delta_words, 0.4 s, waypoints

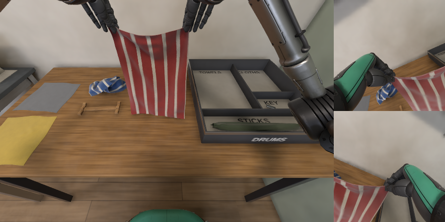R 61 130 466, -20 92 34, 7 -33 94, 0, tips 15 46 125, 20 55 126, 3 49 126, -13 47 122, -28 49 110. L -164 130 467, 20 92 35, 7 34 -94, 0, tips 14 -40 126, 23 -50 125, 4 -50 127, -13 -46 122, -28 -49 109. Base. Head 0 43. Camera 536, 0 74 67, 100 0 0

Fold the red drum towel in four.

R right 4 up 4 away 28 tipaway 0 open 1t503524489i500484494m502493496l501501500 L up 3 away 28 tipaway 0 open 1t503473489i497514494m501508496r500499500l500500500
